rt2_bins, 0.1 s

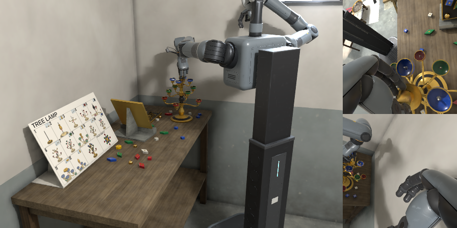R 421 -291 643, 1 1 -100, 99 16 1, 58, tips 17 10 123, 27 84 124, 6 84 124, -13 40 66. L 683 35 317, 39 -18 -90, 88 -21 42, 23, tips 16 -26 123, 25 -66 125, 6 -66 125, -14 -43 56. Base. Camera -1131 1183 810, 81 -48 -34, -51 -86 -2

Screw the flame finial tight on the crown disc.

0 128 128 128 128 128 128 103 128 128 128 128 128 128 128 128 128 128 128 128 128 128 128 128 128 127 186 128 129 128 128 126 128 128 127 128 128 128 128 128 128 128
